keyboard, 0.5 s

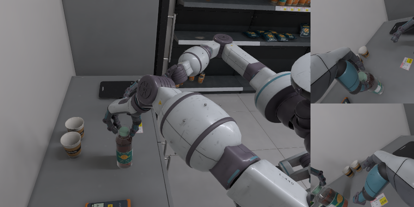R -42 590 754, -35 42 -83, -92 -1 39, 95, tips 21 0 153, 30 116 155, 5 116 155. L -75 546 536, -1 100 0, 93 1 -38, 38, tips 21 -26 153, 30 -84 154, 6 -85 154. Camera 1618, 4 62 79, 100 -7 0

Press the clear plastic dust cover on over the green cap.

L> r12 x14
